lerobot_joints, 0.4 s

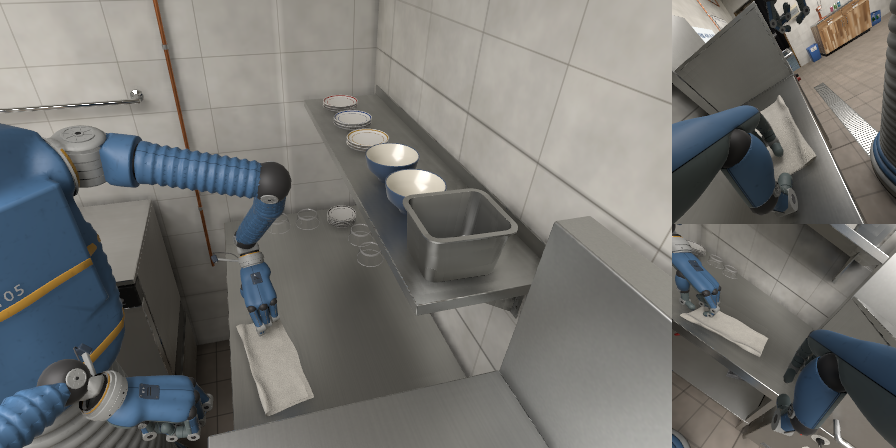R joints 74 24 73 123 30 60 -114, 439 85 1055, 0 0 -100, 64 76 0, 13, tips 29 48 176, 31 103 179, 11 70 119, -19 65 107. L joints 79 36 -24 104 -67 81 -12, 270 542 856, 9 -6 -99, -81 57 -11, 22, tips 29 -42 176, 31 -109 179, 11 -70 120, -18 -65 107. Torso joints 563. Camera 1019 -175 2003, -42 70 -58, 86 52 0
{"right_j1.pos": 73.6, "right_j2.pos": 24.5, "right_j3.pos": 73.1, "right_j4.pos": 122.8, "right_j5.pos": 30.0, "right_j6.pos": 59.6, "right_j7.pos": -114.2, "right_grip.pos": 8, "right_thumb_x.pos": 29.4, "right_thumb_y.pos": 47.6, "right_thumb_z.pos": 176.3, "right_index_x.pos": 31.3, "right_index_y.pos": 102.8, "right_index_z.pos": 178.5, "right_middle_x.pos": 11.1, "right_middle_y.pos": 69.6, "right_middle_z.pos": 119.5, "right_ring_x.pos": -18.6, "right_ring_y.pos": 64.8, "right_ring_z.pos": 106.7, "left_j1.pos": 78.6, "left_j2.pos": 36.0, "left_j3.pos": -24.0, "left_j4.pos": 104.0, "left_j5.pos": -67.1, "left_j6.pos": 80.6, "left_j7.pos": -11.7, "left_grip.pos": 14, "left_thumb_x.pos": 29.4, "left_thumb_y.pos": -41.6, "left_thumb_z.pos": 175.7, "left_index_x.pos": 30.5, "left_index_y.pos": -108.8, "left_index_z.pos": 178.7, "left_middle_x.pos": 11.1, "left_middle_y.pos": -70.3, "left_middle_z.pos": 119.9, "left_ring_x.pos": -18.3, "left_ring_y.pos": -64.9, "left_ring_z.pos": 106.5, "t1.pos": 562.9}

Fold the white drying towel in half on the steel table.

{"right_j1.pos": 73.7, "right_j2.pos": 24.5, "right_j3.pos": 73.1, "right_j4.pos": 122.7, "right_j5.pos": 30.1, "right_j6.pos": 59.6, "right_j7.pos": -114.3, "right_grip.pos": 8, "right_thumb_x.pos": 29.3, "right_thumb_y.pos": 47.8, "right_thumb_z.pos": 176.3, "right_index_x.pos": 31.2, "right_index_y.pos": 102.6, "right_index_z.pos": 178.5, "right_middle_x.pos": 11.1, "right_middle_y.pos": 69.5, "right_middle_z.pos": 119.5, "right_ring_x.pos": -18.5, "right_ring_y.pos": 64.6, "right_ring_z.pos": 106.0, "left_j1.pos": 78.0, "left_j2.pos": 36.0, "left_j3.pos": -23.5, "left_j4.pos": 103.3, "left_j5.pos": -66.9, "left_j6.pos": 80.4, "left_j7.pos": -11.6, "left_grip.pos": 14, "left_thumb_x.pos": 29.5, "left_thumb_y.pos": -41.2, "left_thumb_z.pos": 176.5, "left_index_x.pos": 30.3, "left_index_y.pos": -108.8, "left_index_z.pos": 178.6, "left_middle_x.pos": 11.1, "left_middle_y.pos": -70.4, "left_middle_z.pos": 119.5, "left_ring_x.pos": -18.4, "left_ring_y.pos": -64.7, "left_ring_z.pos": 106.0, "t1.pos": 562.9}
